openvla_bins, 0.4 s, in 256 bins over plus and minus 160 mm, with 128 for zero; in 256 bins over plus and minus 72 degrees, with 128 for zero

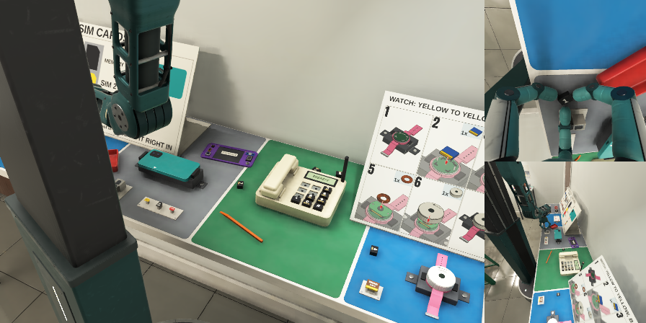R -370 65 1114, 17 77 61, 81 -46 36, 28, tips 0 -22 137, 19 11 136, -20 11 137. Base. Camera 734, 0 -79 -61

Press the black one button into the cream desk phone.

128 128 128 128 128 128 33 128 132 128 124 126 128 132 125 128 128 128 128
